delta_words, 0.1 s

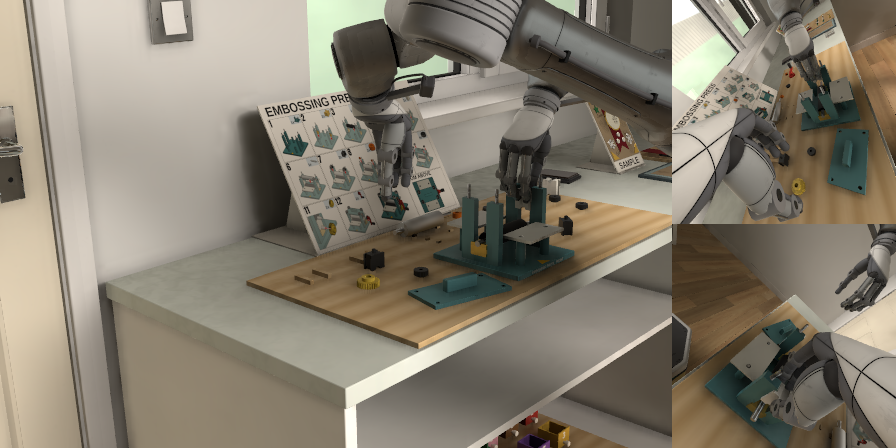R 324 403 1498, -2 100 7, -64 4 -77, 15, tips 16 35 134, 25 66 135, 6 65 135, -11 61 131. L 77 325 1273, 0 100 0, -27 0 -96, 62, tips 12 -12 134, 25 -90 136, 7 -90 135, -12 -90 131. Base. Camera 1281, -1 29 96, 100 3 0

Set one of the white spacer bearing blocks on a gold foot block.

R left 1 down 15 away 1 tipaway 1 cw 3 tipright 5 close 14t496511497i499492498m500496498r500501500 L right 0 close 1t500500500i500500500m500500500r500500500 B500500500
